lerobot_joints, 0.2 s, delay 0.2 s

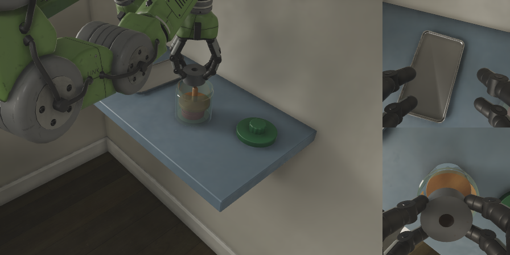R joints -18 5 61 46 59 -146 122, 539 -46 999, 0 0 -100, 70 -71 0, 36, tips 19 -26 146, 18 27 146, -18 27 146, -18 -27 146. L joints -12 -34 82 62 142 97 -98, 560 135 1010, 52 4 -85, 16 -99 5, 65, tips 19 40 147, 18 -41 147, -18 -41 147, -18 41 147. Torso joints 788. Base. Camera -22 -571 1446, 57 53 -63, 71 -70 4
{"right_j1.pos": -18.2, "right_j2.pos": 5.3, "right_j3.pos": 60.5, "right_j4.pos": 46.3, "right_j5.pos": 58.7, "right_j6.pos": -146.0, "right_j7.pos": 122.2, "right_grip.pos": 29, "right_thumb_x.pos": 19.1, "right_thumb_y.pos": -25.6, "right_thumb_z.pos": 145.9, "right_index_x.pos": 18.4, "right_index_y.pos": 26.9, "right_index_z.pos": 146.1, "right_middle_x.pos": -18.4, "right_middle_y.pos": 26.5, "right_middle_z.pos": 146.1, "right_ring_x.pos": -18.4, "right_ring_y.pos": -26.5, "right_ring_z.pos": 146.0, "left_j1.pos": -11.9, "left_j2.pos": -33.6, "left_j3.pos": 82.3, "left_j4.pos": 62.4, "left_j5.pos": 142.0, "left_j6.pos": 97.0, "left_j7.pos": -98.3, "left_grip.pos": 51, "left_thumb_x.pos": 18.8, "left_thumb_y.pos": 40.3, "left_thumb_z.pos": 146.7, "left_index_x.pos": 18.4, "left_index_y.pos": -40.5, "left_index_z.pos": 146.7, "left_middle_x.pos": -18.4, "left_middle_y.pos": -40.8, "left_middle_z.pos": 146.8, "left_ring_x.pos": -18.4, "left_ring_y.pos": 40.9, "left_ring_z.pos": 146.7, "t1.pos": 788.0, "forward.pos": 0.0, "left.pos": 0.0, "turn_left.pos": 0.0}

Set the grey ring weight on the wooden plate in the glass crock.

{"right_j1.pos": -17.9, "right_j2.pos": 6.2, "right_j3.pos": 58.1, "right_j4.pos": 46.8, "right_j5.pos": 57.2, "right_j6.pos": -144.0, "right_j7.pos": 120.3, "right_grip.pos": 17, "right_thumb_x.pos": 18.5, "right_thumb_y.pos": -8.1, "right_thumb_z.pos": 139.9, "right_index_x.pos": 18.4, "right_index_y.pos": 1.0, "right_index_z.pos": 136.5, "right_middle_x.pos": -18.4, "right_middle_y.pos": 1.0, "right_middle_z.pos": 136.9, "right_ring_x.pos": -18.4, "right_ring_y.pos": -1.3, "right_ring_z.pos": 136.8, "left_j1.pos": -11.9, "left_j2.pos": -33.6, "left_j3.pos": 82.3, "left_j4.pos": 62.4, "left_j5.pos": 142.0, "left_j6.pos": 97.0, "left_j7.pos": -98.3, "left_grip.pos": 52, "left_thumb_x.pos": 18.8, "left_thumb_y.pos": 40.6, "left_thumb_z.pos": 146.7, "left_index_x.pos": 18.4, "left_index_y.pos": -40.7, "left_index_z.pos": 146.7, "left_middle_x.pos": -18.4, "left_middle_y.pos": -41.2, "left_middle_z.pos": 146.8, "left_ring_x.pos": -18.4, "left_ring_y.pos": 41.2, "left_ring_z.pos": 146.7, "t1.pos": 788.1, "forward.pos": 0.1, "left.pos": 0.0, "turn_left.pos": 0.0}
